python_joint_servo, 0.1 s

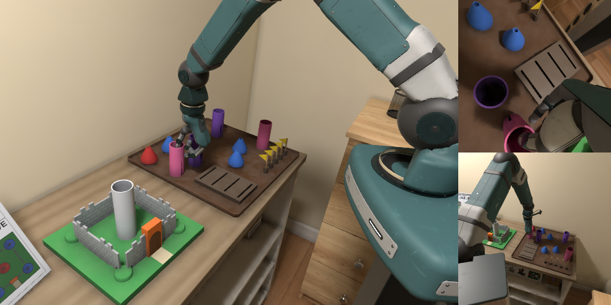R joints 35 46 98 36 167, 502 -323 94, 56 -23 -80, -74 30 -60, 10, tips 15 29 124, 15 64 125, 6 44 74. Torso joints 741. Base. Camera 402 454 557, -4 -86 -51, -100 -1 9
arm.servo_j([0.618, 0.806, 1.703, 0.633, 2.913])
arm.gripper.move(0.010)
arm.move_thumb(0.015, 0.029, 0.124)
arm.move_index(0.015, 0.064, 0.125)
arm.move_middle(0.006, 0.044, 0.074)
torso.move(0.741)
base.move(0.000, 0.000, 0.000)

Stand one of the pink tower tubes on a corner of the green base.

arm.servo_j([0.618, 0.806, 1.704, 0.631, 2.913])
arm.gripper.move(0.008)
arm.move_thumb(0.015, 0.032, 0.124)
arm.move_index(0.016, 0.062, 0.125)
